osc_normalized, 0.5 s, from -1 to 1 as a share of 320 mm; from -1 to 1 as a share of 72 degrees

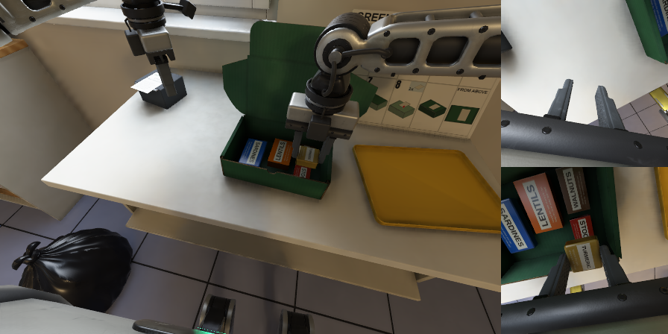R 427 -58 111, 0 -1 -100, -13 -99 1, 44. L 520 273 181, 0 0 -100, -80 -60 0, 34. Base. Camera 116 13 426, 63 11 -77, 17 -99 0

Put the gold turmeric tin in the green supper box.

[0.033, 0.169, 0.013, -0.003, 0.003, -0.002, 0.39, 0.000, 0.000, 0.000, 0.000, 0.000, 0.000, 0.39, 0.000, 0.000, 0.000]
